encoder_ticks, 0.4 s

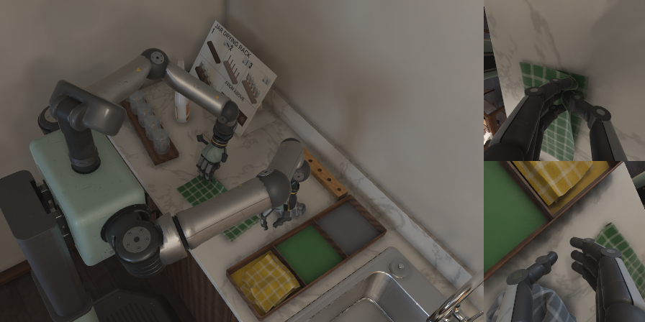R joints 101 11 -131 64 -77 41 -10, 555 -184 965, -37 -5 -93, -78 57 28, 20, tips 0 -20 145, 23 18 147, 0 18 147, -23 18 147. L joints 98 18 -122 81 -68 33 -22, 495 124 934, -37 -6 -93, 92 11 -38, 0, tips 0 7 146, 23 3 145, 0 -8 149, -23 2 145. Torso joints 810. Base. Camera -118 -777 2320, 42 49 -76, 81 -58 8
3195,2178,558,2776,1173,2512,1932,20,0,-20,145,23,18,147,0,18,147,-23,18,147,3160,2256,655,2975,1271,2418,1799,0,0,7,146,23,3,145,0,-8,149,-23,2,145,810,0,0,2048

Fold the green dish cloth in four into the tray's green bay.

3196,2179,557,2776,1171,2513,1929,20,0,-20,145,23,18,147,0,19,146,-23,18,147,3160,2255,655,2975,1271,2418,1799,0,0,-2,141,23,4,145,0,2,145,-23,2,145,810,0,0,2048
